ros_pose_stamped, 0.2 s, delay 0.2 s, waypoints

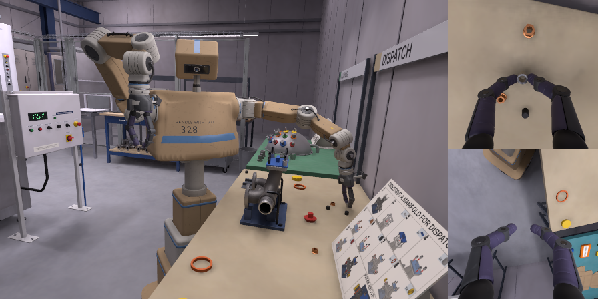R 375 -318 353, 0 0 -100, 86 51 0, 24, tips 0 -20 145, 0 20 146. L 454 585 34, 10 17 -98, 87 -50 0, 14, tips 0 15 146, 0 -16 147. Base. Camera 1221 -461 523, -87 45 -22, 45 89 4
right_pose: {position: {x: 0.3755, y: -0.3177, z: 0.3529}, orientation: {x: 0.497, y: 0.868, z: 0.000, w: 0.000}}
right_gripper: {position: 0.0237}
right_thumb: {thumb_x: 0.0000, thumb_y: -0.0202, thumb_z: 0.1453}
right_index: {index_x: 0.0000, index_y: 0.0201, index_z: 0.1463}
left_pose: {position: {x: 0.4543, y: 0.5853, z: 0.0336}, orientation: {x: -0.860, y: -0.500, z: -0.088, w: 0.050}}
left_gripper: {position: 0.0144}
left_thumb: {thumb_x: 0.0000, thumb_y: 0.0145, thumb_z: 0.1463}
left_index: {index_x: 0.0000, index_y: -0.0165, index_z: 0.1467}
base: {forward: 0.0000, left: 0.0000, turn_left: 0.000}

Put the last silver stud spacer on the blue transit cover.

right_pose: {position: {x: 0.3754, y: -0.3178, z: 0.3529}, orientation: {x: 0.501, y: 0.865, z: 0.001, w: 0.000}}
right_gripper: {position: 0.0239}
right_thumb: {thumb_x: 0.0000, thumb_y: -0.0202, thumb_z: 0.1454}
right_index: {index_x: 0.0000, index_y: 0.0195, index_z: 0.1463}
left_pose: {position: {x: 0.4676, y: 0.5450, z: 0.1036}, orientation: {x: -0.858, y: -0.504, z: -0.088, w: 0.052}}
left_gripper: {position: 0.0006}
left_thumb: {thumb_x: 0.0000, thumb_y: 0.0091, thumb_z: 0.1439}
left_index: {index_x: 0.0000, index_y: -0.0069, index_z: 0.1431}
base: {forward: 0.0001, left: 0.0000, turn_left: -0.001}
